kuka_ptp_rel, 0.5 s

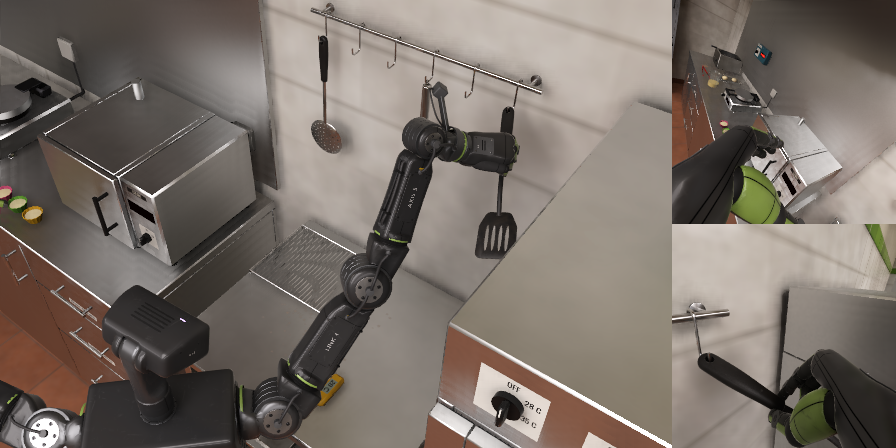R joints 153 41 -89 20 18 -90 60, 332 -718 667, 45 -44 -78, -37 -88 29, 4, tips 17 34 124, 16 60 125, 7 45 63, -10 43 56, -22 42 51. L joints 119 60 -44 85 89 -92 85, 437 316 623, 45 -79 -42, -87 -49 0, 96, tips 15 12 123, 21 -106 124, 4 -106 125, -13 -107 122, -28 -104 102. Torso joints 458. Camera -743 -270 1561, 72 -7 -69, -12 -99 -2

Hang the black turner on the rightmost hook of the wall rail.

R: PTP_REL {A1 -0.54, A2 3.24, A3 1.02, A4 5.21, A5 0.62, A6 -1.55, A7 2.24}
R: GRIP(0.0)
